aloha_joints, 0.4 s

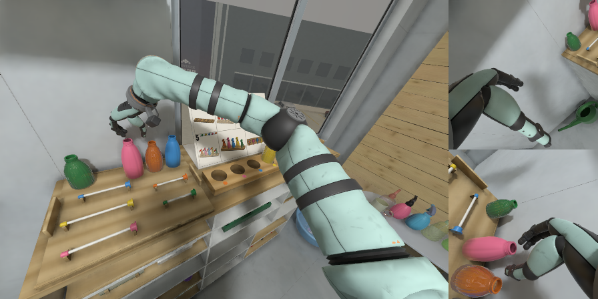R joints 116 48 -74 75 111 -70 3, 677 -42 179, 33 -17 -93, 43 90 -1, 40, tips 12 13 105, 18 65 105, 4 66 105. L joints 34 112 34 104 150 -122 74, 411 374 335, 0 0 -100, -100 0 0, 81, tips 13 10 103, 18 -89 104, 3 -90 105. Torso joints 131. Base. Head -31 19. Camera 226 -47 415, 68 -49 -54, -50 -85 15
[0.601, 1.954, 0.587, 1.807, 2.611, -2.137, 1.297, 1.00, 0.013, 0.010, 0.103, 0.018, -0.089, 0.104, 0.003, -0.090, 0.105, 2.025, 0.832, -1.293, 1.303, 1.944, -1.222, 0.060, 0.49, 0.012, 0.013, 0.105, 0.018, 0.065, 0.105, 0.004, 0.066, 0.105, 0.131, 0.000, 0.000, 0.000, -0.548, 0.337]

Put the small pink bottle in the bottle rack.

[0.602, 1.954, 0.587, 1.807, 2.612, -2.137, 1.297, 1.00, 0.013, 0.010, 0.103, 0.018, -0.089, 0.104, 0.003, -0.090, 0.105, 2.026, 0.774, -1.279, 1.246, 1.942, -1.215, 0.018, 0.49, 0.012, 0.013, 0.105, 0.017, 0.065, 0.105, 0.004, 0.065, 0.105, 0.131, 0.000, 0.000, 0.000, -0.548, 0.337]
